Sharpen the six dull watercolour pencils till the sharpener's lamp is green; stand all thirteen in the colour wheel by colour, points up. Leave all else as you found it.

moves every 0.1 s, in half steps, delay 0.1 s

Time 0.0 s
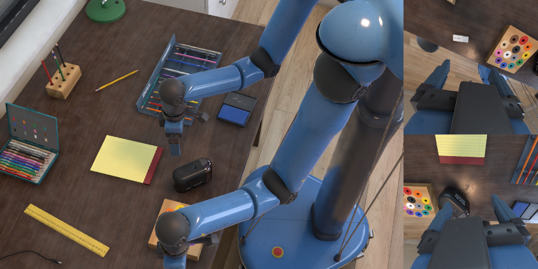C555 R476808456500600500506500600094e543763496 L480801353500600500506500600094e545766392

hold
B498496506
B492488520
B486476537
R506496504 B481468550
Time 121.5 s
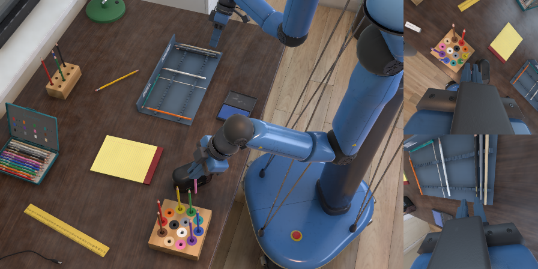C555 R508827581468588464524544587017e570770536 L489787407451587492471493596006e589770423

R514512520502510493500 L505514468489490498500
hold
R501502502
L499500498
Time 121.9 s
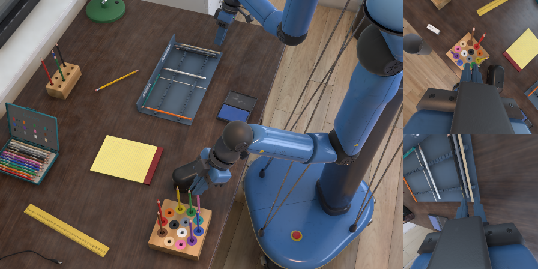C555 R510829585469589467531542585017e570770536 L490789401453587483465500594006e590770423

hold
hold
hold
R500510496 L492500490
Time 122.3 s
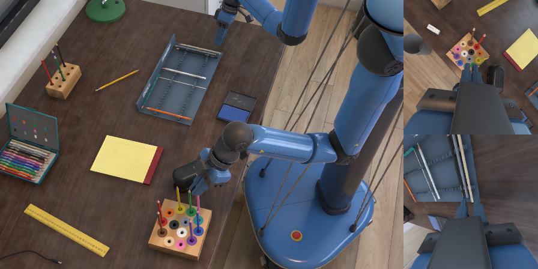C555 R511829585469589467531542585017e570770536 L490789401453587483465500594006e590770423

R500522489 L483502477
R502534482 L470504453
R501540480 L458506432
R501534485 L453504424
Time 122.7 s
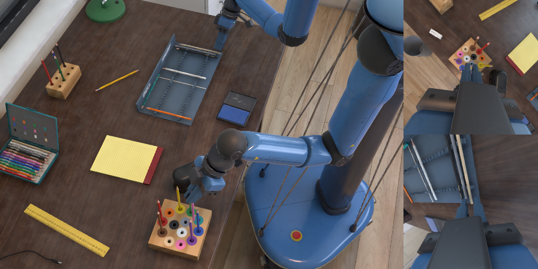C555 R511836582469589467531542585017e571770535 L484790391453587483466500594006e582770421

R498522490 L457504429
R498510494 L469508452
L482512475
L493518492
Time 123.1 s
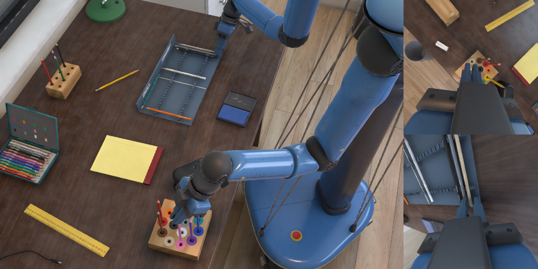C555 R510839581469589468531542586017e571770534 L476792380453587483466500594006e574768417

L498520501
L501524502
L501524502
L501530502
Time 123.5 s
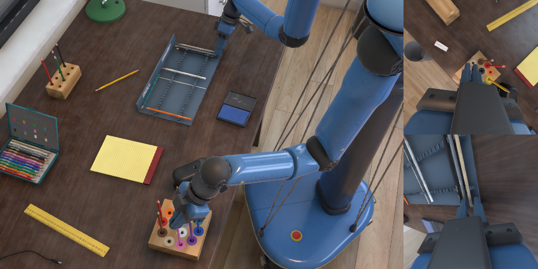C555 R510839581469589467531542585017e571770534 L476797380453587483465500594006e576768417

L501534502
L501534502
L500528500
L500516500
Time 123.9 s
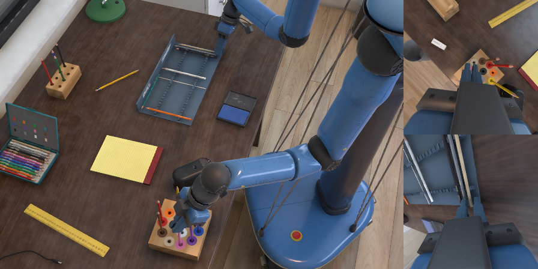C555 R510839581469589468531542586017e571770534 L476805380453587483465500594006e577769418

hold
hold
R502504499498500501483
hold
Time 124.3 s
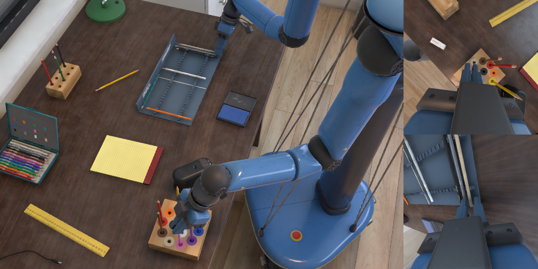C555 R510839581469589467531542585017e571770534 L476805380453587483465500594006e577769418

hold
hold
hold
hold
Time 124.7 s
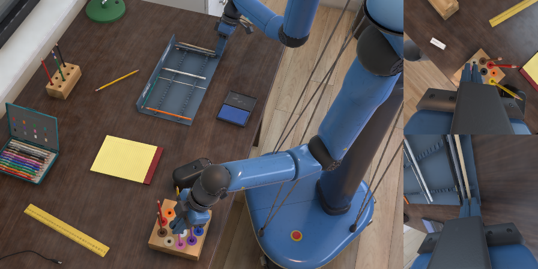C555 R511839580469589467531543585005e571770534 L476805380453587483465500594006e577769418

hold
hold
L500500500500500500515
L500500500500500500509
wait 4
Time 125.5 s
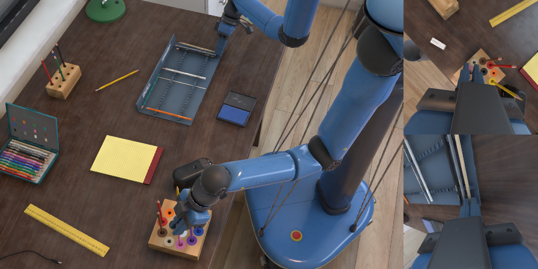C555 R511839580469589467531543585005e571770534 L476805380453587483465500594015e577769418

R499492503 L503494503
R500480504 L508486504
R500460506500498500500 L515472507
R499436509501496502500 L526454512
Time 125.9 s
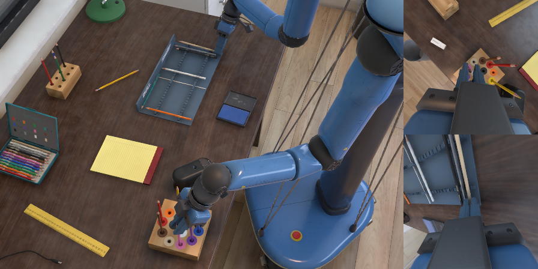C555 R511836581469589467531542585005e571770534 L477803381453587483465500594015e579769418

R482422492500486506500 L518444532503506503517
R454424462500468511500 L499446560510514505500
R435436432500454517500 L479452582515520505500
R430448413499450520500 L465456596517524506500
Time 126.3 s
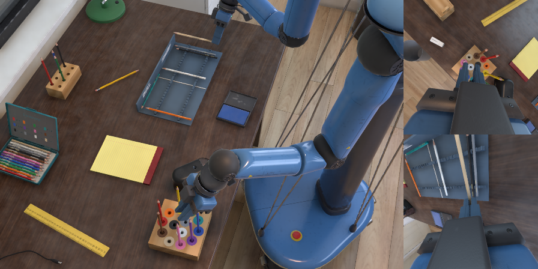C555 R504820577470588463513542590005e570770535 L480792390450586490472495596015e579769419

R435460400496450523500 L462464604522528507500
R444468395495448527500 L465472609525528506500
R455478389494448530500 L469476614529528504500
R464484385492450531500 L474480614535526502500
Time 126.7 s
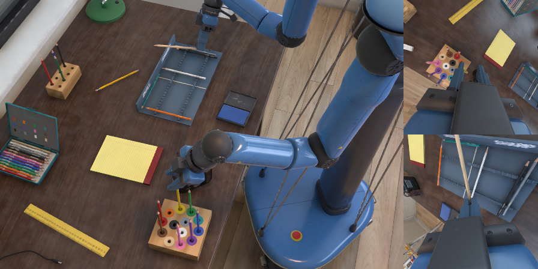C555 R490812555472582450471542586005e569770534 L472784413447583515492478597032e574768420

R468492384491450533500 L476488613539524496500
R470498383491450533500 L476498615541520491500
R472502383491450533500 L478508615545518488500
R476502383494450534500 L484514613545516483500
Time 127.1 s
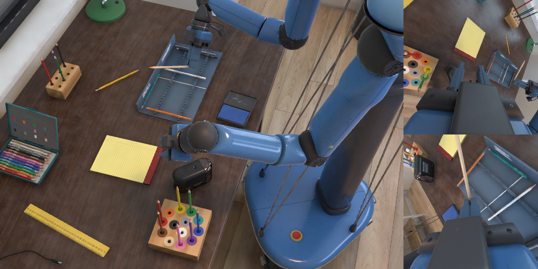C555 R483811530475573436433534565005e569770532 L467782439455576546506451587032e567766421

R479500392497452531500 L491512610542516480500
R481498407499456526500 L500504609536518482500
R484498429501466519500 L504502603529518485500
R490498455500478513500 L504502590521514488500
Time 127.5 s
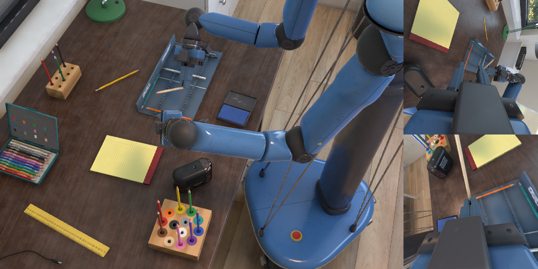C555 R479811508484567428409519537005e565770532 L466784462472564571507428569032e559764423

R494500477501488508500 L502508576514510491500
L499518562509506495500
L495522544
L495518527
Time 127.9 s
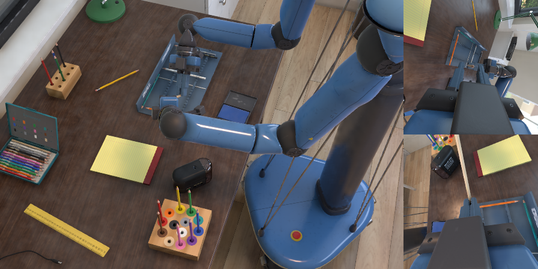C555 R477811503486567427406514530005e564770532 L466787478481559578507421561032e556763426

L497512516
hold
hold
hold
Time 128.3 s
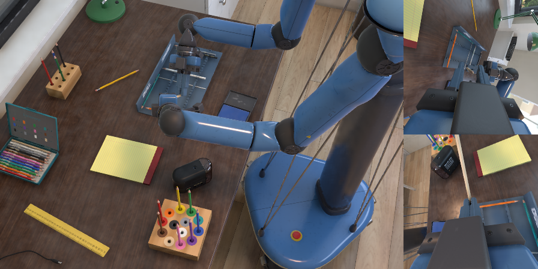C555 R478811503486567427406514530005e564770532 L465789481480559578507421561032e556762427

hold
hold
L500500500500500500468
hold
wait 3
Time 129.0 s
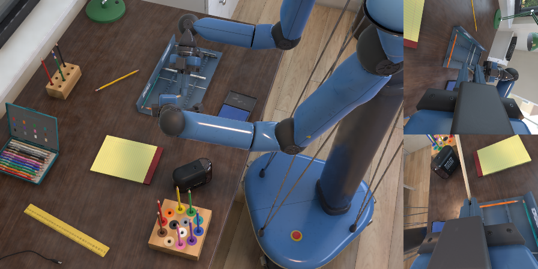C555 R478811503487567427406514530005e564770532 L465790481480559578507421561007e556762427

hold
R499498498498500501514
R499500498498500501511
hold
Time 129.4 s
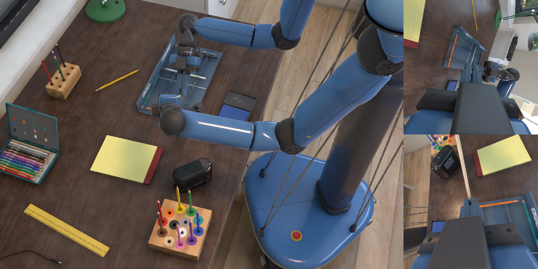C555 R477810503487567427406514530005e564770532 L465789481480560578508422562006e556762427

hold
hold
R502498499
R502494506 L500496494
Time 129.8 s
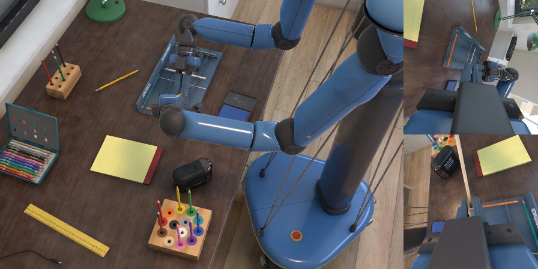C555 R477810503486567427406514530016e564770532 L465789481480559578507421561006e556762427

R501486515 L501488485
R499486526504508494500 L510480475498496501500
R497496539509522484500 L527472464497490499500
R496506548513538478500 L550466452492484501500
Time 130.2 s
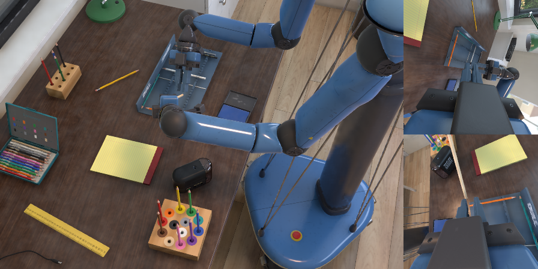C555 R477809509485570430409518538016e564770532 L468785476478560577505422562006e560764426

R494512553517548472500 L569464438485478501500
R495518555519554472500 L575468421477472500500
R495520555518558474500 L572480405465466498500
R499520554519560476500 L560490392459462498500
